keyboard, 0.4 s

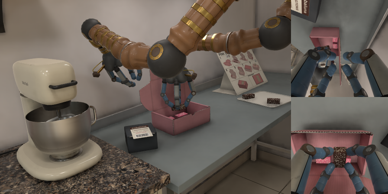R 123 375 1162, 1 100 1, -99 1 16, 45, tips 0 -33 179, 34 2 179, 1 32 177, -32 0 177. L -78 239 1134, 46 82 34, -89 41 22, 32, tips 0 26 179, 25 0 179, 0 -26 179, -25 0 179. Base. Camera 1351, -2 27 96, 100 8 0

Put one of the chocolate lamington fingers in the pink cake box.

R> a13 f62 s6 x15 L> x1
